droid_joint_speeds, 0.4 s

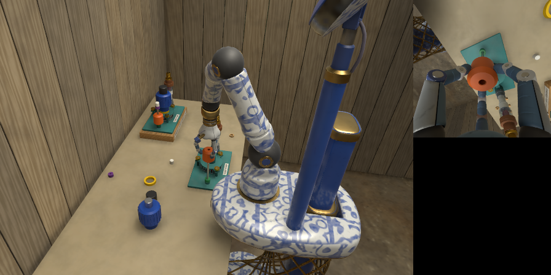R joints -7 22 -58 136 33 36 -21, 278 -213 204, 0 1 -100, 57 -82 -1, 48, tips 0 -31 146, 28 16 146, -29 17 146. Torso joints 594. Base. Camera 149 865 1042, 11 -81 -57, -99 -15 3

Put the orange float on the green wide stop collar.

[0.57, 0.34, 0.64, 0.04, 0.60, -0.36, -0.53, 0.76, 0.000, 0.000, 0.000, 0.000, 0.000, 0.000, 0.000, 0.000, 0.000, 0.000, 0.000, 0.000, 0.000]
